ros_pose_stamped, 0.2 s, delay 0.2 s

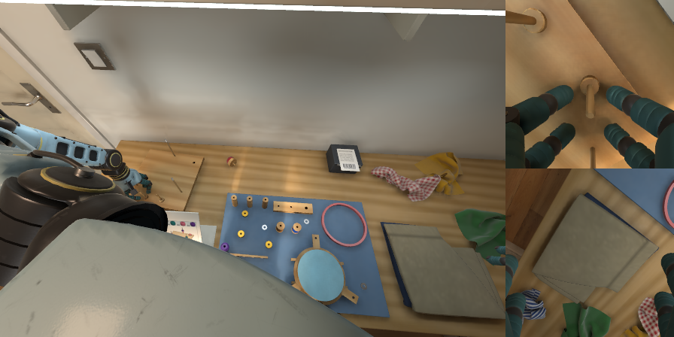R 378 -439 323, 0 0 -100, 50 87 0, 112, tips 19 -66 131, 19 66 131, -19 66 131, -19 -66 131. L 194 592 50, 0 -1 -100, -94 35 0, 25, tips 18 21 131, 19 -21 131, -19 -20 131, -19 21 131. Base. Head 29 57. Camera 113 34 749, 47 26 -84, 48 -88 0
right_pose: {position: {x: 0.3779, y: -0.4391, z: 0.3228}, orientation: {x: 0.257, y: 0.966, z: 0.002, w: 0.001}}
right_gripper: {position: 0.1117}
right_thumb: {thumb_x: 0.0186, thumb_y: -0.0659, thumb_z: 0.1311}
right_index: {index_x: 0.0186, index_y: 0.0657, index_z: 0.1312}
right_middle: {middle_x: -0.0186, middle_y: 0.0657, middle_z: 0.1312}
right_ring: {ring_x: -0.0186, ring_y: -0.0657, ring_z: 0.1312}
left_pose: {position: {x: 0.1937, y: 0.5919, z: 0.0499}, orientation: {x: 0.572, y: -0.820, z: 0.003, w: 0.002}}
left_gripper: {position: 0.0254}
left_thumb: {thumb_x: 0.0185, thumb_y: 0.0207, thumb_z: 0.1311}
left_index: {index_x: 0.0186, index_y: -0.0209, index_z: 0.1311}
left_middle: {middle_x: -0.0186, middle_y: -0.0205, middle_z: 0.1313}
left_ring: {ring_x: -0.0186, ring_y: 0.0207, ring_z: 0.1312}
base: {forward: 0.0000, left: 0.0000, turn_left: 0.000}
head: {pan: 0.500, tilt: 1.000}

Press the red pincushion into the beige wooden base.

right_pose: {position: {x: 0.3777, y: -0.4390, z: 0.3228}, orientation: {x: 0.257, y: 0.966, z: 0.003, w: 0.002}}
left_pose: {position: {x: 0.1954, y: 0.5914, z: 0.0631}, orientation: {x: 0.572, y: -0.820, z: 0.003, w: 0.002}}
left_gripper: {position: 0.0256}
left_thumb: {thumb_x: 0.0185, thumb_y: 0.0213, thumb_z: 0.1310}
left_index: {index_x: 0.0186, index_y: -0.0210, index_z: 0.1310}
left_middle: {middle_x: -0.0186, middle_y: -0.0209, middle_z: 0.1313}
left_ring: {ring_x: -0.0186, ring_y: 0.0211, ring_z: 0.1312}
base: {forward: -0.0001, left: 0.0000, turn_left: 0.000}
head: {pan: 0.499, tilt: 0.998}
